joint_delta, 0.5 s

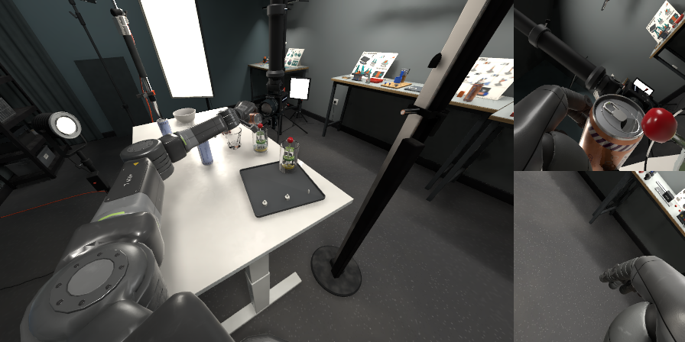R joints 29 110 10 108 108 -82 20, 356 -429 300, 0 0 -100, 100 0 0, 96, tips 15 -12 123, 21 106 124, 4 106 125, -13 107 122, -28 104 102. L joints 84 64 -78 63 25 -20 45, 689 603 146, 60 39 -70, -75 -3 -66, 42, tips 15 -17 124, 24 -73 125, 6 -75 125, -10 -42 56, -22 -41 51. Torso joints 261. Base. Head 39 36. Camera 93 56 462, 59 52 -62, 63 -77 -4

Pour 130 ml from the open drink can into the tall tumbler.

R500500500500500500500500 L500500500501500499500485t502474494i499512497m500514496r499500500l501501501 E500500
